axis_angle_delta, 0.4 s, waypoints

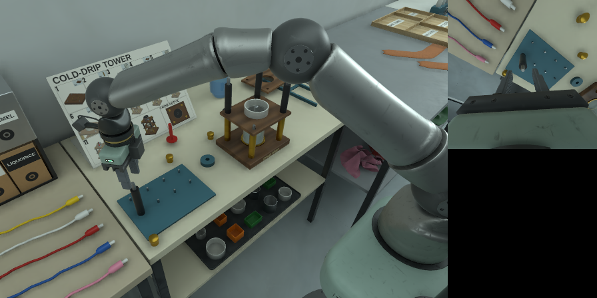R 556 402 155, 0 0 -100, 65 -76 0, 42. Base. Camera 30 561 690, 57 -49 -66, -65 -76 1

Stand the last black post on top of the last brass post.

position: 0.1 -0.2 -6.2
base: 0.0 0.0 0.0
